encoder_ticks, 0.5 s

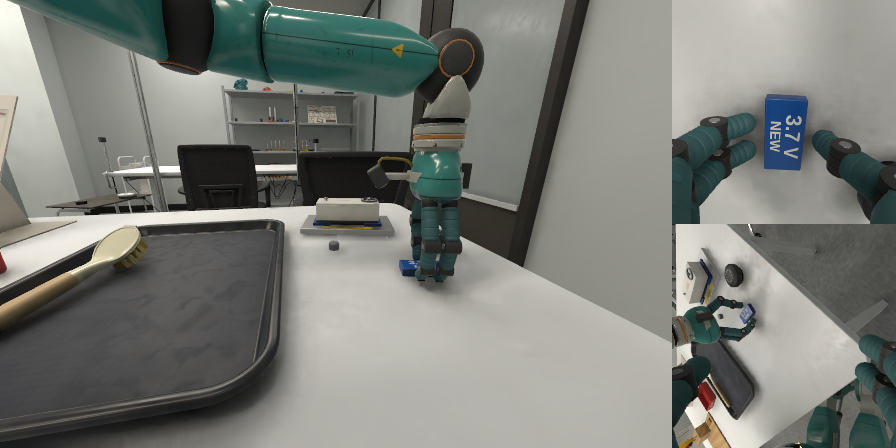R joints 156 116 -118 124 -53 59 -40, 436 -257 960, 23 60 -77, -27 -72 -64, 109, tips 0 -64 145, 12 63 146, -12 62 147. L joints 113 45 -82 95 -90 81 94, 513 40 769, 0 0 -100, 95 33 0, 42, tips 0 30 145, 12 -29 146, -12 -29 147. Torso joints 352. Base. Head 22 17. Camera 177 36 918, 88 36 -29, 38 -92 0
3818,3372,707,3455,1448,2725,1594,109,0,-64,145,12,63,146,-12,62,147,3333,2557,1114,3125,1020,2972,3116,42,0,30,145,12,-29,146,-12,-29,147,352,0,0,2048,2303,2243

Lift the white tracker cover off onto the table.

3818,3372,707,3455,1448,2724,1594,110,0,-64,145,12,63,147,-12,62,147,3363,2577,1137,3119,1054,3007,3095,44,0,32,145,12,-31,146,-12,-31,147,352,0,0,2048,2304,2242
